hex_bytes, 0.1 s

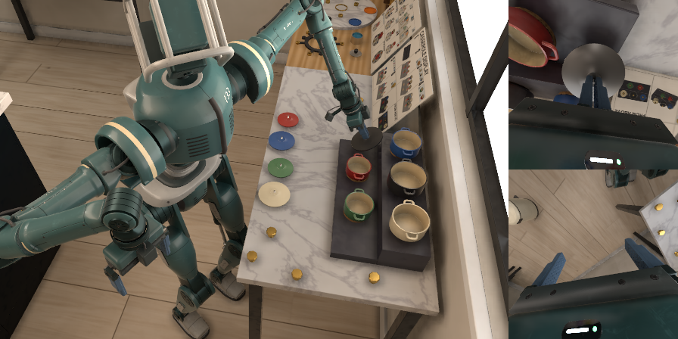R -223 836 459, 0 100 0, 63 0 78, 110. L 404 1109 1146, 49 87 -10, 19 0 98, 5. Base. Camera 1216, 1 75 66, 100 -1 0

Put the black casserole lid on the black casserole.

8008008008008008000007E37FD7C97F788E7F5FFF800800800
